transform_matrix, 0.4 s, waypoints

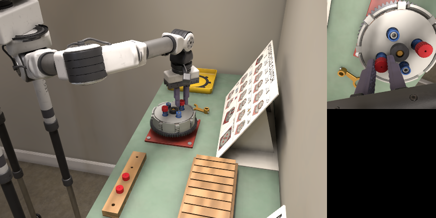R 698 132 114, 0 0 -100, -81 -59 0, 20. Base. Camera 895 -813 685, -23 82 -53, 97 25 -3
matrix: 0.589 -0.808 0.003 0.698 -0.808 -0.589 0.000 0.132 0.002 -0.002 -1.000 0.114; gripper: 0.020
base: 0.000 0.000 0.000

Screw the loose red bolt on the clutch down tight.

matrix: 0.099 -0.995 0.002 0.695 -0.995 -0.099 -0.002 0.132 0.002 -0.002 -1.000 0.116; gripper: 0.034
